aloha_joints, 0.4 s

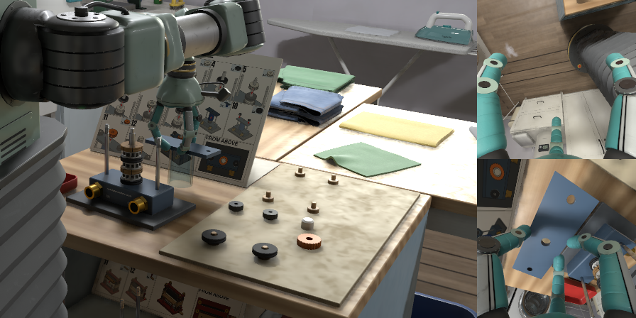R joints 92 25 -106 63 -108 92 31, 626 -205 961, 0 0 -100, -92 38 0, 47, tips 0 -48 147, 18 15 143, -18 15 143. L joints 112 59 -83 125 -113 131 -68, 360 276 1176, 0 0 -100, 0 -100 0, 142, tips 0 82 147, 71 -41 147, -71 -41 147. Torso joints 426. Base. Camera -762 -519 1429, 94 12 -33, 15 -99 7
[1.962, 1.034, -1.455, 2.182, -1.970, 2.284, -1.188, 1.00, 0.000, 0.082, 0.147, 0.071, -0.041, 0.147, -0.071, -0.041, 0.147, 1.614, 0.434, -1.858, 1.093, -1.892, 1.608, 0.549, 0.33, 0.000, -0.048, 0.147, 0.018, 0.015, 0.143, -0.018, 0.015, 0.143, 0.426, 0.000, 0.000, 0.000]

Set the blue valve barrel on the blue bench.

[1.962, 1.034, -1.455, 2.182, -1.970, 2.285, -1.188, 1.00, 0.000, 0.082, 0.147, 0.071, -0.041, 0.147, -0.071, -0.041, 0.147, 1.604, 0.430, -1.858, 1.084, -1.893, 1.600, 0.548, 0.23, 0.000, -0.017, 0.139, 0.016, -0.004, 0.138, -0.017, -0.004, 0.138, 0.426, 0.000, 0.000, 0.000]
